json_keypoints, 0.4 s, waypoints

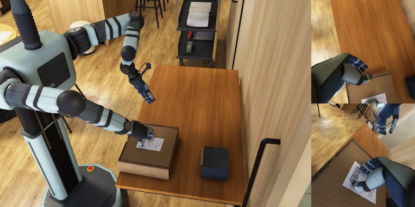R 454 115 884, -3 0 -100, -9 100 1, 38, tips 13 14 105, 18 66 105, 4 63 105, -10 66 102. L 403 290 983, 80 -26 -54, 33 -57 75, 18, tips 12 -24 105, 17 -55 105, 3 -54 105, -11 -55 102. Base. Camera 977 -616 1869, -40 65 -65, 87 50 -4
{"right": {"points": [457.4, 114.4, 1003.6, 456.8, 86.2, 883.4, 451.4, 143.7, 883.9], "thumb": [12.9, 14.1, 104.6], "index": [17.6, 65.7, 105.2], "middle": [3.8, 63.3, 104.9], "ring": [-10.4, 66.4, 102.0]}, "left": {"points": [307.9, 321.7, 1048.8, 409.6, 279.2, 997.6, 397.3, 300.9, 969.2], "thumb": [12.4, -24.1, 104.5], "index": [17.4, -54.7, 105.3], "middle": [3.0, -54.4, 105.1], "ring": [-10.6, -54.9, 102.3]}, "base": [0.0, 0.0, 0.000]}

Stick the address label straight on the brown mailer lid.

{"right": {"points": [474.9, 117.7, 1000.2, 474.5, 86.9, 880.0, 468.8, 149.4, 880.4], "thumb": [11.9, 13.5, 104.1], "index": [17.6, 65.3, 105.2], "middle": [2.6, 70.8, 106.8], "ring": [-10.4, 66.2, 102.0]}, "left": {"points": [308.8, 322.2, 1048.4, 410.5, 279.6, 997.3, 398.0, 301.4, 968.6], "thumb": [12.6, -23.4, 104.3], "index": [17.9, -54.7, 105.0], "middle": [3.2, -55.1, 105.0], "ring": [-10.6, -55.1, 102.3]}, "base": [0.1, 0.2, 0.000]}
